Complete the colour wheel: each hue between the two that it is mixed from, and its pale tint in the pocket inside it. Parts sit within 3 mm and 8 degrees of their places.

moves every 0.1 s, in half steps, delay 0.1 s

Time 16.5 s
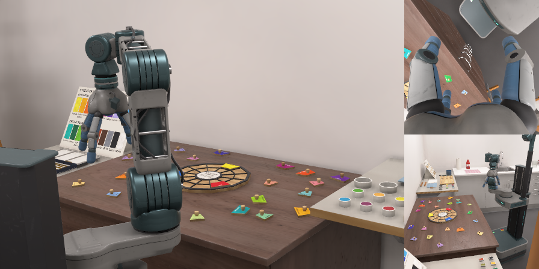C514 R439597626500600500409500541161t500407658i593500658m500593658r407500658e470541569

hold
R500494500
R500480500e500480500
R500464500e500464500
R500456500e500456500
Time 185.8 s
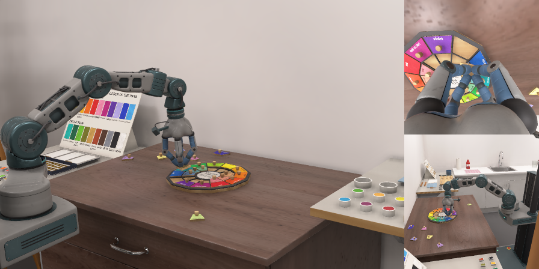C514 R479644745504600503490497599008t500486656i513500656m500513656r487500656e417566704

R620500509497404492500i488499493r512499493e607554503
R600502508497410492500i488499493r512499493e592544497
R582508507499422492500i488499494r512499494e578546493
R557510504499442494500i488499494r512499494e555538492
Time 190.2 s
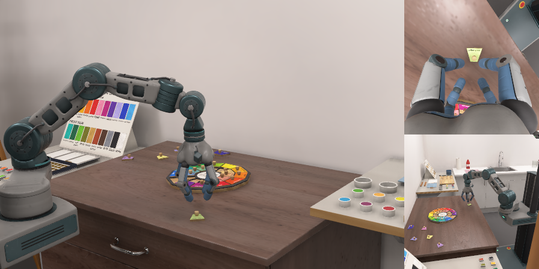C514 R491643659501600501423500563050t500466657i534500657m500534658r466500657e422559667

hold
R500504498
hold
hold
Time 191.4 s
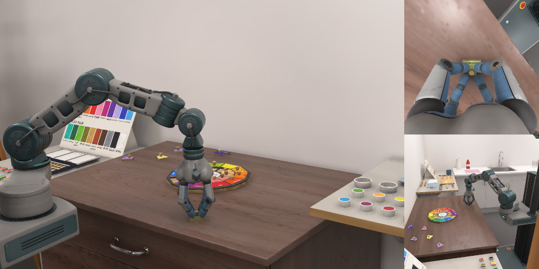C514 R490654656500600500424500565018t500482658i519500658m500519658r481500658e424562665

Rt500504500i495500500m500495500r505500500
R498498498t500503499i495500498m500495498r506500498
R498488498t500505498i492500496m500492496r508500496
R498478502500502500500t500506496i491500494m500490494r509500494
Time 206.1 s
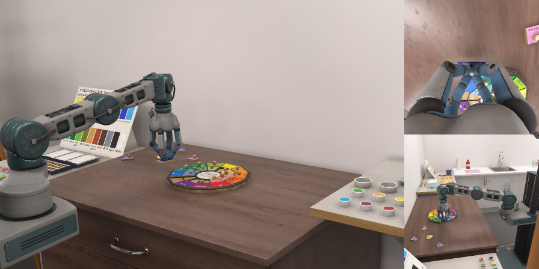C514 R463643765501600501599499486007t500487657i513500656m500513657r487500657e417588713

R537504402498396502500
R534502408498398502500
R529506421498406502500e522502458
R524508438498418502500e507504467
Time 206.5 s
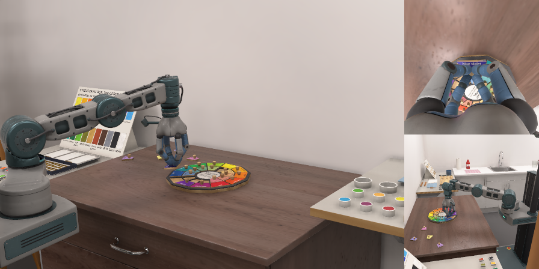C514 R470643745501600500582499557007t500487656i513500656m500513657r487500657e424588702

R514510458498440500500e501508478
R510512472498460500500e504512487
R504510487498480500500e503510495
R501504496e502504500
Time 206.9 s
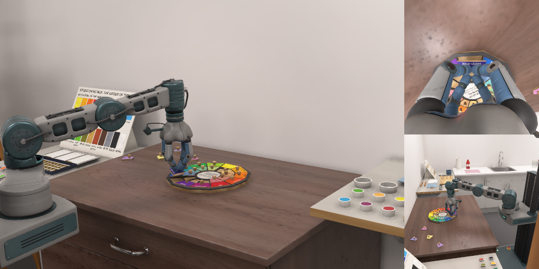C514 R474645735500600500548500588007t500487656i513500656m500513657r487500657e425589696

R500500500500500500500e500502500
Re500502500
hold
R498506500
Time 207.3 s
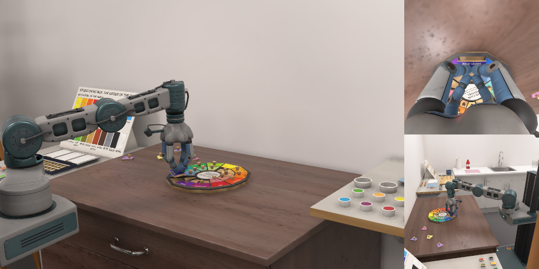C514 R474646735500600500545500589007t500487656i513500656m500513657r487500657e426590696

R498516500
R498522500
R498522500e488520500
R498516500
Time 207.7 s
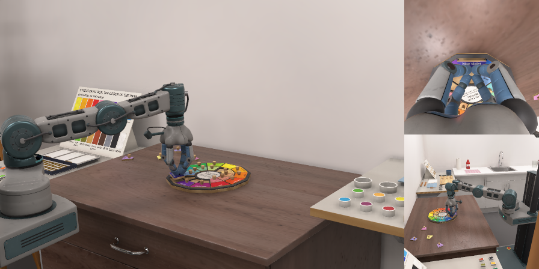C514 R474649735500600500545500589007t500487656i513500656m500513657r487500657e425592696

R498512500
R502508500t500504498i493500497m500493497r507500497
R502506500t500501500i501500500m500501500r500500501
Rt500498500i502500500m500502500r498500500
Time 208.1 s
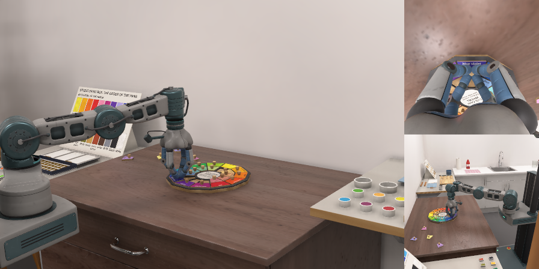C514 R473651735500600500545500589008t500487657i513500656m500513657r487500657e424595696

R498500500t500496500i504500500m500504500r496500500
R500490500t500490500i509500500m500509500r491500500
R500474500t500490500i509500500r489500500
R495464509502506500500i508500500m500507500
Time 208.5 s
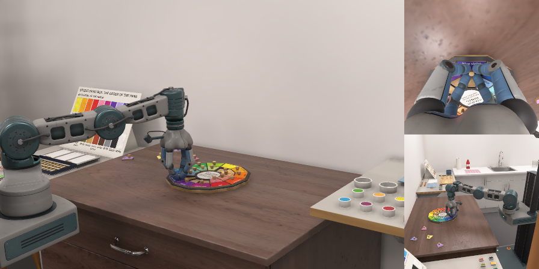C514 R473651735500600500545500589017t500482657i518500657m500518657r482500657e424595696

R487462522506516499500r496500500
R474464542510530499500t500498500i503500500m500503500r498500500
R460470558516546500500t500498501i502500501
R446480576520560501500t500497501i503500501m500503501r498500501
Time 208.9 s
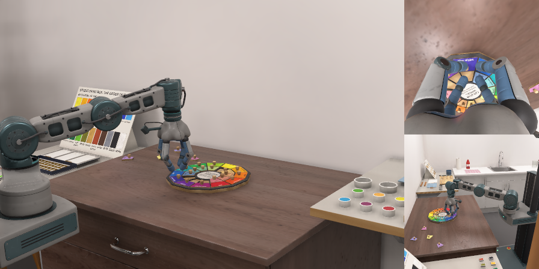C514 R471643739501600504555497583031t500475657i525500657m500525657r474500657e421588697

R434490592525572503500r498500500
R426496605529580506500t500498500i503500500m500503500r497500500
R425500612532586510500i502500500m500502500
R423500616534588515500t500498500i502500500m500503500r497500500e425514515
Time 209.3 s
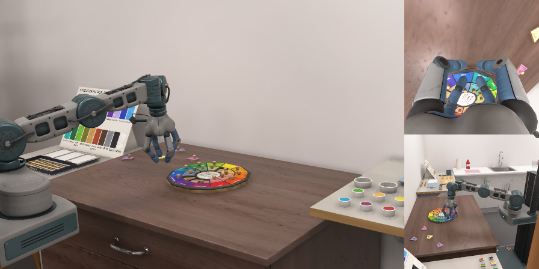C514 R458641758504598519588488545037t500472658i528500658m500528658r472500657e407586699

R420502618537586519500m500502500r498500500e428514516
R418502619538584525500t500497500i502500500m500502500r498500500e427510514
R420500618538582529500t500498500e432508518
R425502614539578531500m500501500r499500500
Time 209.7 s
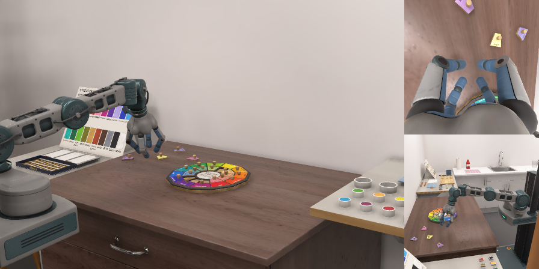C514 R441641783509592539598498482042t500470658i530500658m500530658r470500657e392588703

R428506607537572533500
R436508594534562529500
R448512576530548526500
R459518556523534521500
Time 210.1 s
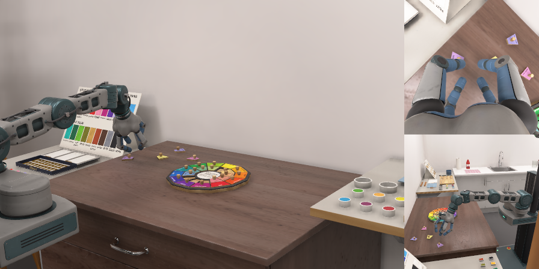C514 R427641806513582555574529439044t500468658i531500658m500531658r469500657e381589708

R473520536516524514500
R485518520509514509500
R493510509
hold
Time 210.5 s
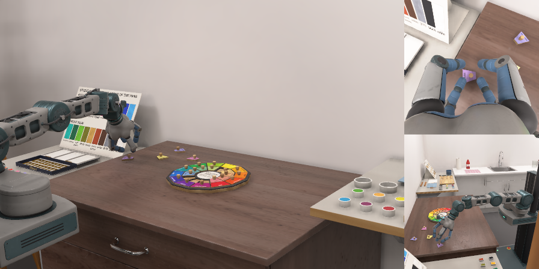C514 R420645814515577562556545431044t500468658i531500658m500531658r469500657e377592711

hold
hold
R503514508t500501500i499500500m500499500r501500500
R506528513t500505498i494500498m500494498r506500498
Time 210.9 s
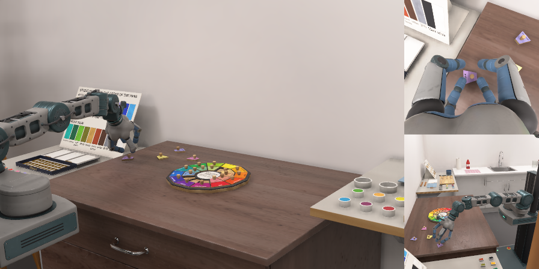C514 R420645815515576563556546431044t500468658i531500658m500531658r469500657e377592711

R504532514t500505500i495500500m500495500r505500500
R501524506t500503499i496500499m500496499r504500499
R500514498t500502501i498500501m500497501r502500501
R501510496t500502499i497500499m500497499r502500499
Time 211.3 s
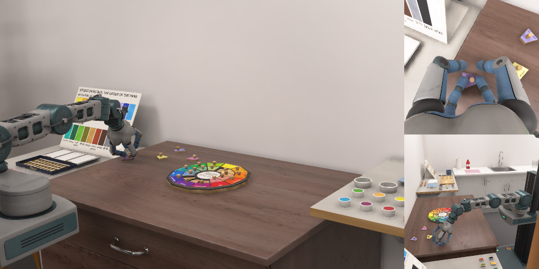C514 R421651817515577563556545431035t500473657i526500657m500526657r473500657e378595713

R501508496t500505498i493500497m500493497r507500497
R499506496t500509500i491500500m500491500r509500500
Rt500500501i499500500m500499500r501500500
R500498498t500501500i497500499m500497499r503500499
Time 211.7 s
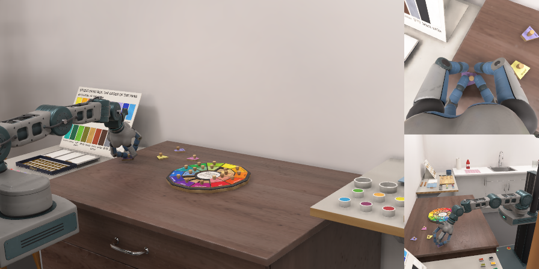C514 R421653816515576563556546431021t500480657i520500656m500520656r480500656e378595712

R502500500t500502497i493500495m500492495r507500495
R502500500t500505496
R500490498t500506498i492500497m500490496r510500496
R501478492r509500497
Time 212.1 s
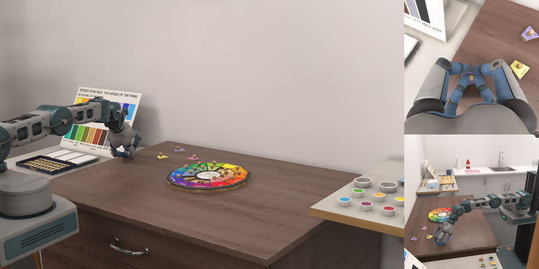C514 R421653816515577563556545431018t500482654i514500652m500518655r481500654e378595712

R511464480500498500500t500502500
R526456468500494500500i499500500
R545458447500492500500
R559470429500488500500
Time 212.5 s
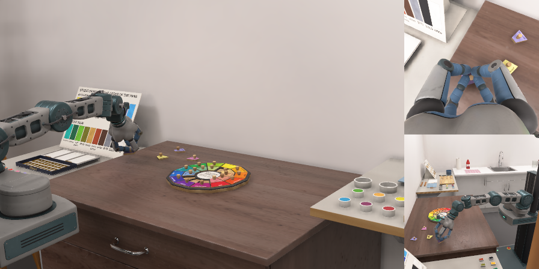C514 R425645811514576563558545432014t500485654i510500652m500518655r481500655e379591709

R576482410500486502500
R589490401498482502500e571510446
R594500394498482502500e575518447
R588510397500482500500e572506451
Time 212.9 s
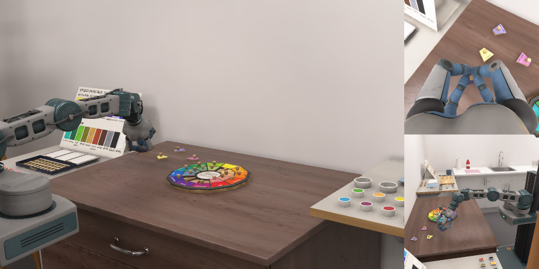C514 R440641793507576564565545439014t500485654i510500652m500518655r481500655e389589699

R574518411500484502500e565504461
R559522429500488502500
R542536452498492502500
R524546468498494500500
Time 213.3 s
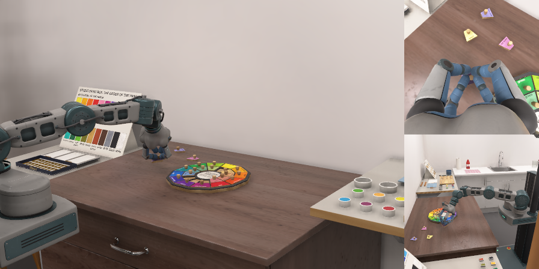C514 R455645776501576565570545445014t500485654i510500652m500518655r481500655e402590690

R512540484500496500500
R505526493
R502516500
R500510502
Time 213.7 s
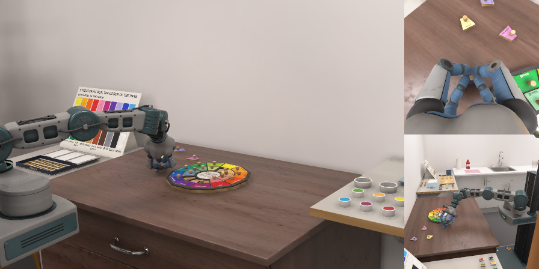C514 R457652773500576565571545447014t500485654i510500652m500518655r481500655e405594689

hold
R500502500
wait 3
R500500500t500499501i502500501m500493497r506500497
Rt500495502i508500503m500500499r501500499
Rt500491503i514500505m500506501r495500501
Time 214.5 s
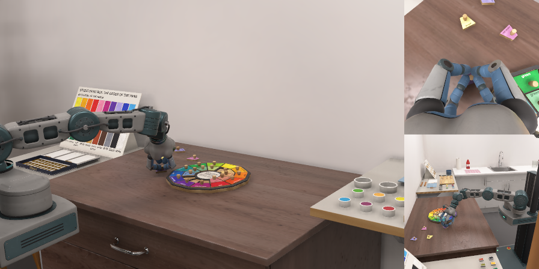C514 R457653773500576564571545447015t500485654i511500652m500518655r481500655e405594689

Rt500491503i514500505m500508502r493500502
Ri509500503m500508502r492500502
R500500498m500508503r492500503
R500498498m500508503r492500503
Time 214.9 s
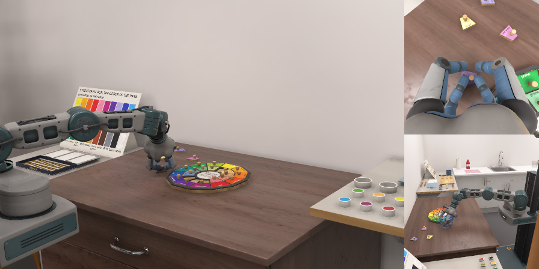C514 R457653773500576565571545447028t500475657i524500657m500522656r478500656e405594689

R500494500m500508503r492500503
R500482500
R498474502498500500500t500497500i503500500m500508502r492500502e503490504
R498478502494500499500m500502499r497500500
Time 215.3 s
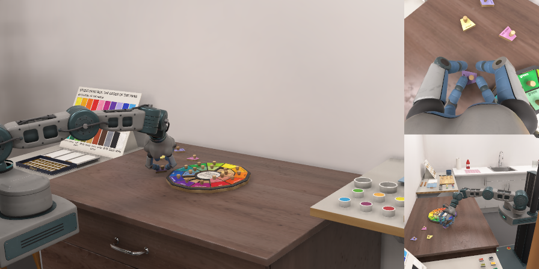C514 R457651773500577564571545447035t500474657i525500657m500529658r472500658e405593689

R500488502486498500500t500495500i506500500m500502499r498500499
R502494500476498499500t500496500m500500499
R504496499467498499500t500494500i506500500m500503499r497500499
R500494500457496498500t500496500
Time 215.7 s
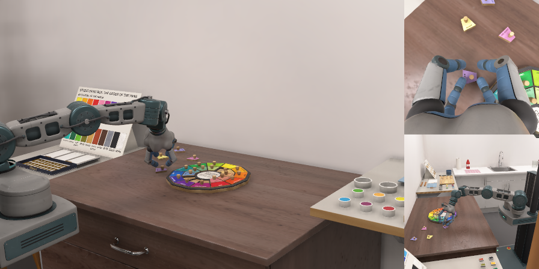C514 R457648773499582557572540443043t500469657i531500657m500532658r468500658e406590693

R500494500451496497500
R500494502449496497500m500501500
R500494502451496499500
R500496500459496498500
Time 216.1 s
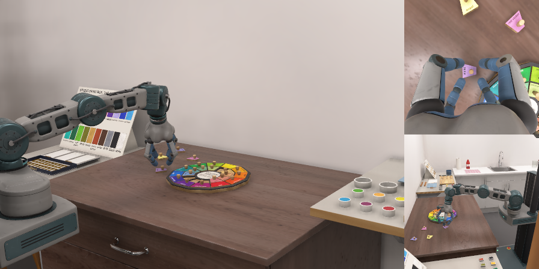C514 R457647772500596527574519436050t500466657i534500657m500534657r466500657e409586705

R500498500467496499500
R498498500478498499500
R500498500484500500500
R500500500492500499500
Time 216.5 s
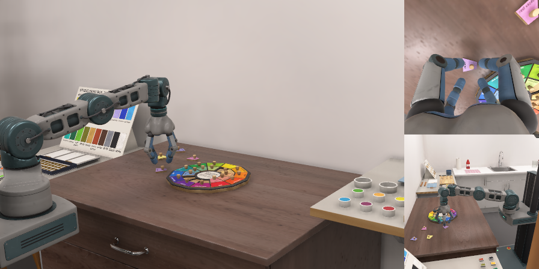C514 R457647771500600504576503435050t500466657i535500657m500534657r465500657e412588715

hold
hold
hold
hold
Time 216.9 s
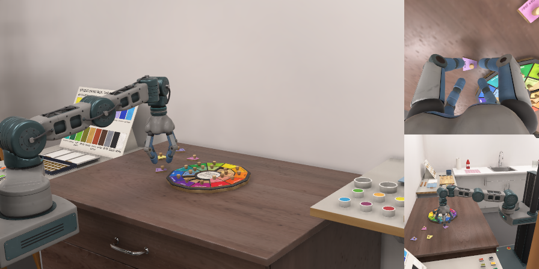C514 R457647771500600500576500435050t500466657i535500657m500534657r465500657e412591717

R500520502500502500500
R498538502500504500500t500506500i495500500m500495500r506500500
R498540502500504500500t500512500i489500500m500489500r512500500
R500526500t500512500i489500500m500489500r512500500
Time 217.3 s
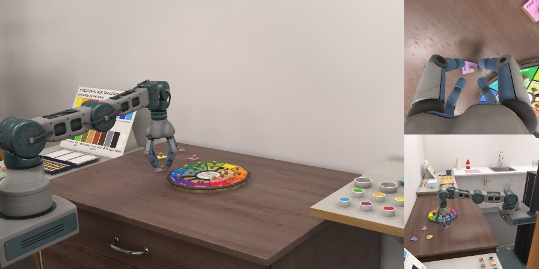C514 R457652772500600500575500433045t500469658i532500657m500532657r468500657e412594717

R502514500t500512500i488500500m500488500r512500500
Rt500512500i488500500m500488500r512500500
R500502500t500505500i488500500m500488500r511500500
Rt500506500i495500500m500495500r505500500
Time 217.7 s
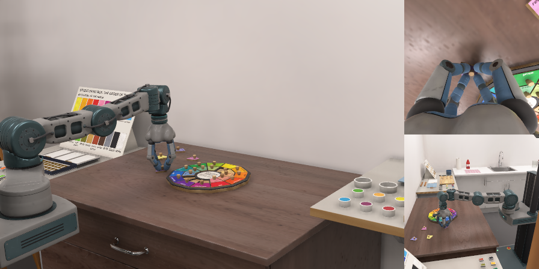C514 R457654772500600500574500433014t500484658i518500658m500518658r483500658e412598717

Rt500502500i497500500m500498500
R500500500t500505498i495500497m500495497r506500497
R500490500t500507495i489500493m500488493r512500493
R502476498t500509494i486500491m500485491r515500491
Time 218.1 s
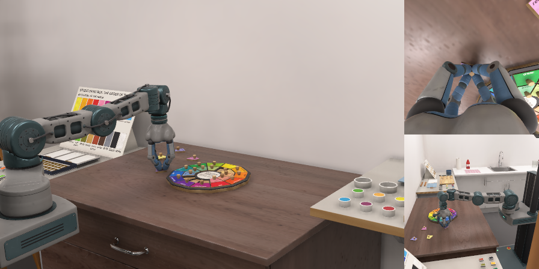C514 R457654772500600500574500433009t500487658i514500657m500514658r486500658e412598717

R510462486500492500500t500509495i487500492
R524456472500482500500i487500493
R540460454500470500500
R554468436500462500500
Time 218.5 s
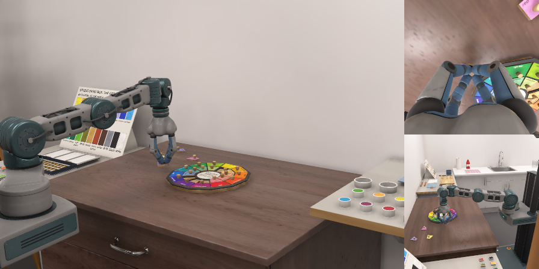C514 R460646768500600500580500440007t500487656i513500656m500513657r487500657e413592716

R565480416500454502500e550476453
R573490403498452502500
R579498398498452502500
R573506403500452502500
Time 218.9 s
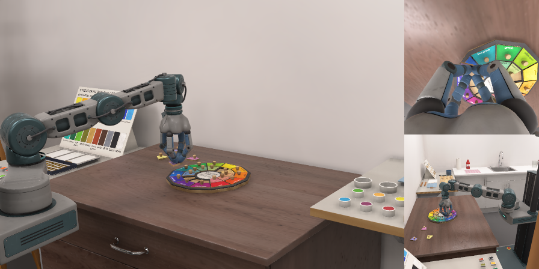C514 R474643750500600500595500469007t500487656i513500656m500513657r487500657e422587707

R563506418500454500500
R551508434500460500500
R536510455498472500500
R522512471498482500500
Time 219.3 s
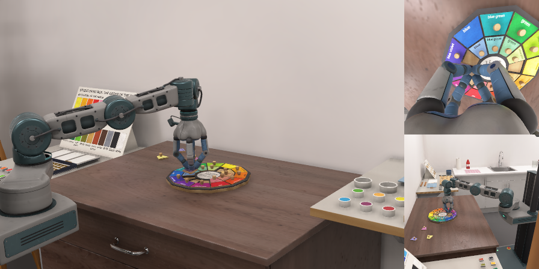C514 R486644734500600500600500500007t500487656i513500656m500513657r487500657e432588697

R510508486
hold
hold
R498506500
R498516500
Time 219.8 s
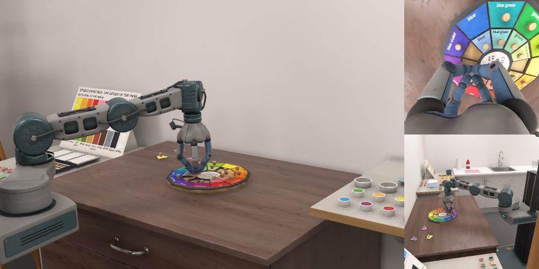C514 R488646731500600500600500505007t500487656i513500656m500513657r487500657e435590695

R498522500
R500522500
R500516500
R500512500t500506497i491501496m500490495r510501495
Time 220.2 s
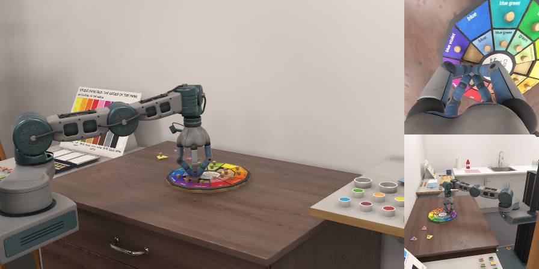C514 R488649731500600499600500505007t500487656i513500656m500513657r487500657e434593695

R500506500t500502499i497500498m500497498r503500498
R502504500t500499500i501500500m500501500r499500500
R502502500t500497500i503500500m500503500r497500500
R500496500t500495500i505500500m500505500r495500500
